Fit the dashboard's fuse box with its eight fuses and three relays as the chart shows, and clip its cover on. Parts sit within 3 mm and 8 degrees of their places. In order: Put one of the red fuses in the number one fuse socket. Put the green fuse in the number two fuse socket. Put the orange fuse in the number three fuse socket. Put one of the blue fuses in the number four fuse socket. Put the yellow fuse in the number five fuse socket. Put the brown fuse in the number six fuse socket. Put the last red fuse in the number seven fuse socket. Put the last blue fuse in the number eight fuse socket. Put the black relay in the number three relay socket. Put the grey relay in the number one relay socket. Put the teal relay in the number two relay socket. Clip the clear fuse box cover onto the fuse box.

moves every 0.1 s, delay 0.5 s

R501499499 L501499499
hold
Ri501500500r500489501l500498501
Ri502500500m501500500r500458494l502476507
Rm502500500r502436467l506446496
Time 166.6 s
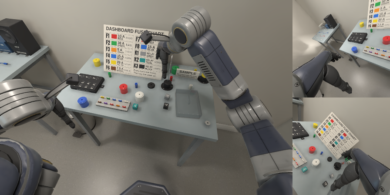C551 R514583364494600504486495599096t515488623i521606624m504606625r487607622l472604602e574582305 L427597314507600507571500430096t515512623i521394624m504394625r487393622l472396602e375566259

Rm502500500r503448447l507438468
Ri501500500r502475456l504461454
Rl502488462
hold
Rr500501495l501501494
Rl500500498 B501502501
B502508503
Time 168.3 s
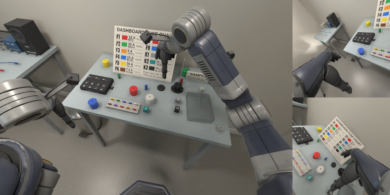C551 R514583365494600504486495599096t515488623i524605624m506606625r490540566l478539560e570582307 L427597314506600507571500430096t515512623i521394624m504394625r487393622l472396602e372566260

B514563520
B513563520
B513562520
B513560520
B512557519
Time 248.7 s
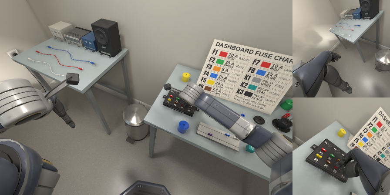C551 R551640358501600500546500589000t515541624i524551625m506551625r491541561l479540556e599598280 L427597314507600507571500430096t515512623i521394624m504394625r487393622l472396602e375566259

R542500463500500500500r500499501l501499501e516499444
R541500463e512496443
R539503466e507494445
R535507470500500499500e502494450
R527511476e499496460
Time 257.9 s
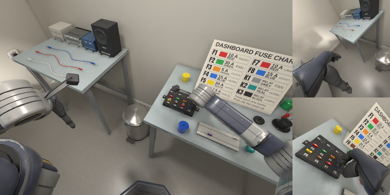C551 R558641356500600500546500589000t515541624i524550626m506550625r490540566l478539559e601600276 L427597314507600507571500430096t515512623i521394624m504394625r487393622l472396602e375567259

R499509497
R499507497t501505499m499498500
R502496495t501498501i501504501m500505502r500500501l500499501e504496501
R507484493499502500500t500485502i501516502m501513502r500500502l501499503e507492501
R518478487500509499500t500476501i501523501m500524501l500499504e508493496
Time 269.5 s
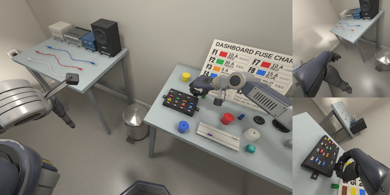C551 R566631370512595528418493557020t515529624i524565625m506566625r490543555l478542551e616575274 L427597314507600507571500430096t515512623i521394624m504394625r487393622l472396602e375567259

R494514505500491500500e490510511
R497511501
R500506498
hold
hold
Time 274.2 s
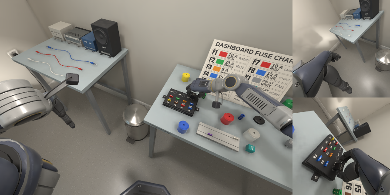C551 R564638372509595530412493548020t515529624i524564625m506565625r490543555l478542551e613581276 L427597314507600507571500430096t515512623i521394624m504394625r487393622l472396602e375567259

R500504499
R500505499
hold
R500503499
hold
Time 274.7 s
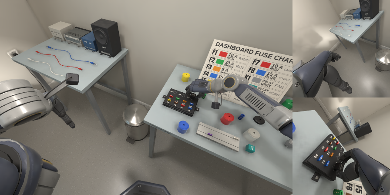C551 R564640372510595530412494547020t515529624i524564625m506565625r490543555l478542551e612582277 L427597314507600507571500430096t515512623i521394624m504394625r487393622l472396602e375567259

hold
R500505499t505529489i498486495m500488495r500500501
R501508500t505534486i497483494m499485494
R500511500
R500515499t506534486e497505501
R500518498r500500499
R500520498t506534486
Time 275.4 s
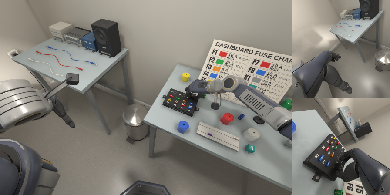C551 R564641373510595530412494547020t514529624i524564625m506565625r490543556l478542551e612582277 L427597314507600507571500430096t515512623i521394624m504394625r487393622l472396602e375567259

R500517499
R500515500
R501508501
R501501501
R501499501
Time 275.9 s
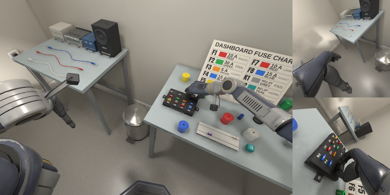C551 R564643373510594532412493547019t513529624i522564624m505565624r490543556l478542551e612584278 L427597314507599507571500430096t515512623i521394624m504394625r487393622l472396602e375567260

R500498501
hold
hold
R500498501t502518494i500492498m500492497
Rt500500499i500499500m500499500
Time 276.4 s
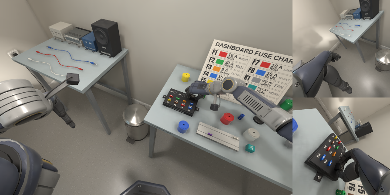C551 R564642372510595530412494547020t514529624i522564625m506564625r490543556l478542551e612583277 L427597314507600507571500430096t515512623i521394624m504394625r487393622l472396602e375567259

Rt500499500i500501500m500501500
R501496500t500498500i499503500m500503500
R505487497500501500500t500498500i499504500m500504500
R509480494500503500500t500492500i500509500m500508500r500499502l500499501e509486494
R513482491500509501500t500490500i501512500m500510500r500497503l500499503e512484490
R516489488499515501500i501509500m500508500r500499505e513484487
R517494488499518501500t501497500i501503500r500499503l501499506e512484486
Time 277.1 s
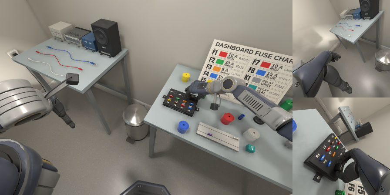C551 R564642372510595530412494547025t514526624i523565625m506566625r490543556l478542551e612583277 L427597314507600507571500430096t515512623i521394624m504394625r487393622l472396602e375567259

R517496488499519501500r500501505l501500503
R518497488499519501500r500499505l500500503
R518498488499519502500r500499505l500500502
R518499488499519502500
R518499487499519502500
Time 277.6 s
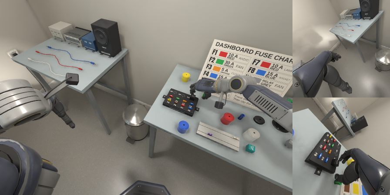C551 R571634368515595527423494564046t514516624i523578625m506577625r490541560l478540555e618574271 L427597314507600507571500430096t515512623i521394624m504394625r487393622l472396602e375567259

R518500487499518501500
R518500488499518501500l501499501e503503490
R518500488499519502500e503504489
R518499488499519502500
R518499488500519502500
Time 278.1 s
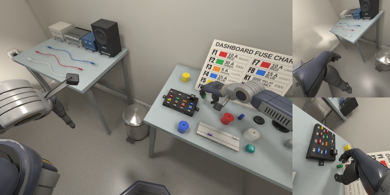C551 R581634361520596519451493587045t515517624i523577625m506577625r490540566l478540558e622571263 L427597314507600507571500430096t515512623i521394624m504394625r487393622l472396602e375567259

R518499488500519501500
R519500488500518501500
R519500488500518502500
R518500487500519502500e500505494
R518499487500519501500
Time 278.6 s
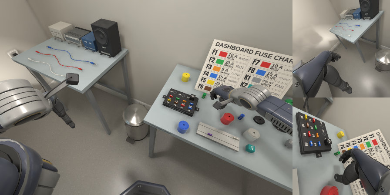C551 R591634355522597510484493598045t515517624i523577625m506577625r490540566l479539559e624574256 L427597314507600507571500430096t515512623i521394624m504394625r487393622l472396602e375567259

R518499488500518501500
R519499488500518502500
R519500487500519502500
R519500487500519501500
R518500488501518501500e499502499
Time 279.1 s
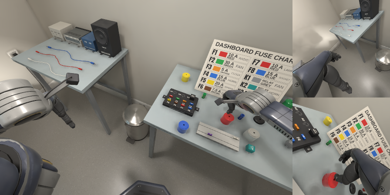C551 R602634348521598503520493598045t515517624i523577625m506577625r490540566l479539559e624578252 L427597314507600507571500430096t515512623i521394624m504394625r487393622l472396602e375567259

R519499488501518501500
R519499487501518501500
R518500487501519501500
R519499488501519501500
R519499488501518501500e499502501
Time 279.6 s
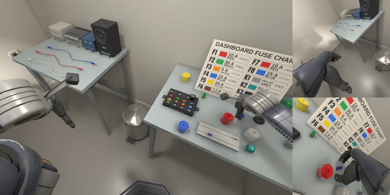C551 R612634342517598497552494585045t515517624i523577625m506577625r490540566l479539559e623581249 L427597314507600507571500430096t515512623i521394624m504394625r487393622l472396602e375567259

R519500487501518500500e500500501
R518499487501518500500
R518499487501519501500
R519500487501519501500
R519500488502518500500
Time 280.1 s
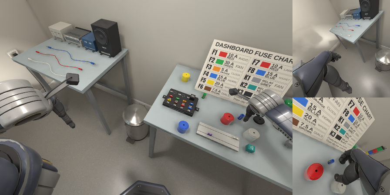C551 R622634335513599494579494561045t515517624i523577625m506577625r490540566l479539559e622584248 L427597314507600507571500430096t515512623i521394624m504394625r487393622l472396602e375567259

R518500488502518500500
R518499487501519500500e500499503
R518499487501518500500
R519499487502518500500
R519500487502519500500
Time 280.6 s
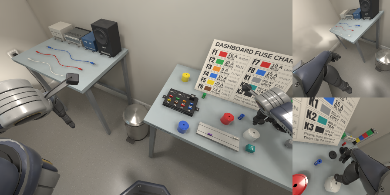C551 R633634329509599492595493530045t515517624i523577625m506577625r490540566l479539559e622586248 L427597314507600507571500430096t515512623i521394624m504394625r487393622l472396602e375567259

R518499487501519499500
R518499487501518499500
R518499487501518500500
R517500488502517500500e500498505
R510500492501510499500
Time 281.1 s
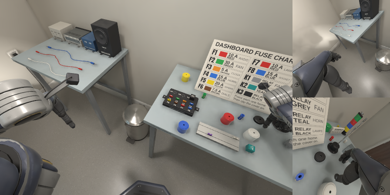C551 R643634322506600493600494494045t515517624i523577625m506577625r490540566l479539559e621587249 L427597314507600507571500430096t515512623i521394624m504394625r487393622l472396602e375567259

R503499497500503499500
hold
hold
R508500494501508500500
R516500489501516499500
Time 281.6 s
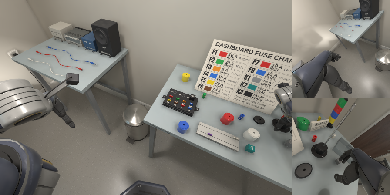C551 R652634316505600494594494465045t515517624i523577625m506577625r490540566l479539559e621587251 L427597314507600507571500430096t515512623i521394624m504394625r487393622l472396602e375567259

R518502487501519499500
R518503487502518499500
R517505487502518499500
R515507489501518499500
R510509492500513499500e498498509
R504509496500507499500
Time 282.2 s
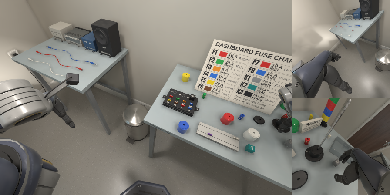C551 R656634314505600494587493451045t515517624i523577625m506577625r490540566l479539559e620587253 L427597314507600507571500430096t515512623i521394624m504394625r487393622l472396602e375567259

R501505498
R499502499
hold
hold
hold
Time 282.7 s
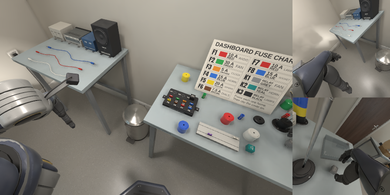C551 R664638309504600495569493428045t515517624i523577625m506577625r490540566l479539559e619587257 L427597314507600507571500430096t515512623i521394624m504394625r487393622l472396602e375567259

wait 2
R500506500t500505500i500496500m500495500
R500514500
R500517500t500501500i500501500m501500500
R500515499t500507499i500497500m500498499r500500499l500500499
R500509499t500501500i500499500m500499500r499500500l500500501
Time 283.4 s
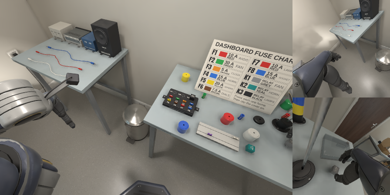C551 R664639309504600495568493427045t515517624i523577625m506577625r490540566l479539559e619588257 L427597314507600507571500430096t515512623i521394624m504394625r487393622l472396602e375567259

Rt500505499i500497500m500496500r500500499l500500499
Rt500498500m500499500r500500501l500500501
hold
Rm500501500
Rt500503500i500496500m500496500
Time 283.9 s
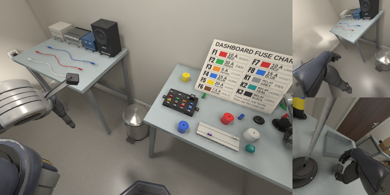C551 R664647309504600494568493427034t515523624i523572625m506573625r490540566l479539559e617590258 L427597314507600507571500430096t515512623i521394624m504394625r487393622l472396602e375567259

Rr500500499
Ri500496500
Rt500503500i500496500m500496500
Rt500503500i500496500
Ri500496500m500496500
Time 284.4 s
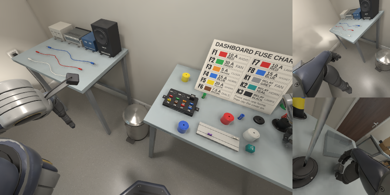C551 R664647309504600495568493427034t515522624i523571625m506571625r490540567l479539560e617591258 L427597314507600507571500430096t515512623i521394624m504394625r487393622l472396602e375567259

Rt500498500i500498500m500496500
Rt500503500m500499500
Rt501512497i499496498m500497498r500501498l500500498
Rt501520494i499492497m500495497r500500497l501500497
R499496499t501519494i499491497m500493497r500500497
R499487499m500492497r500500497l501501497
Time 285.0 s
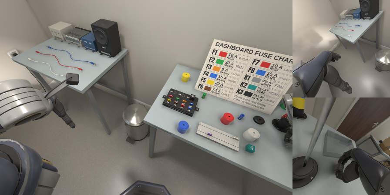C551 R664647309504600495568493427024t515526624i524565625m506565625r490540566l479539560e617591258 L427597314507600507571500430096t515512623i521394624m504394625r487393622l472396602e375567259

R499477499501498499500m499491497r500500497
R496472501501491499500t502517495r500500497l501500498e508490488
R491473503500485500500r500500497l500500498
R486477507500483500500
R483482510500482500500i499490498m500492497r500501497l500500498
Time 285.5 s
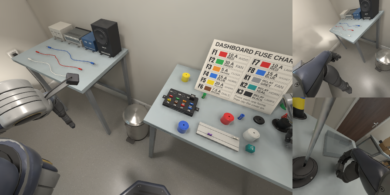C551 R664645309504600494568493427021t515529623i524564625m507565624r490540563l479539557e617590258 L427597314507600507571500430096t515512623i521394624m504394625r487393622l472396602e375567259

R480487512500482500500
R477492513500482501500l500501498
R476495513500481501500e502499495
R476497514500481500500r499501499e502498496
R476498514500482500500e500500497
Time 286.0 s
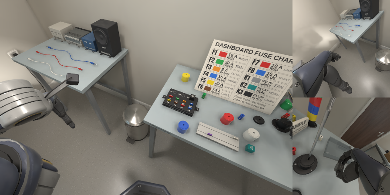C551 R659632312506600497584493447021t515528624i524564625m506564625r490540559l479540553e621587251 L427597314507600507571500430096t515512623i521394624m504394625r487393622l472396602e375567259

R476500514500482500500r500501499l500501499e500500498
R476500514500482500500
R476499514500482500500
R476499513501481501500
R476500513501481501500
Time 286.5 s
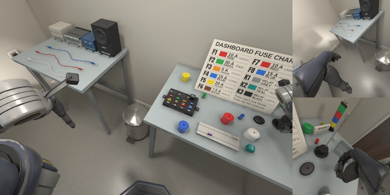C551 R646629320507600499598493479021t515528624i524564625m506564625r490542557l478541552e621586248 L427597314507600507571500430096t515512623i521394624m504394625r487393622l472396602e375567259

R476499514500482500500e501498501
R476499515500482500500e501497502
R476499514500482500500e501497501
R476500513500482500500e501498501
R476499514501481500500e501498501
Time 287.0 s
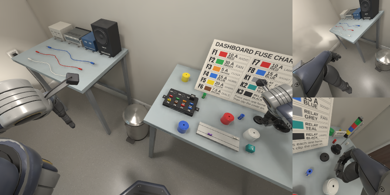C551 R633629328507600501599493514021t515528624i524564625m506564625r490542556l478542551e621587247 L427597314507600507571500430096t515512623i521394624m504394625r487393622l472396602e375567259

R477499514501481501500
R477499513500482501500
R476499513500482500500
R476499514500482500500
R476500514500482500500e501495506
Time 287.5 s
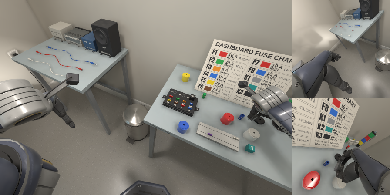C551 R620629336506600503588493547021t515528624i524564625m506564625r490542556l478542551e622585248 L427597314507600507571500430096t515512623i521394624m504394625r487393622l472396602e375567259

R477500514501482500500e501494506
R477499514501481500500
R476499514500481501500
R477499514500482501500
R477499514501482500500
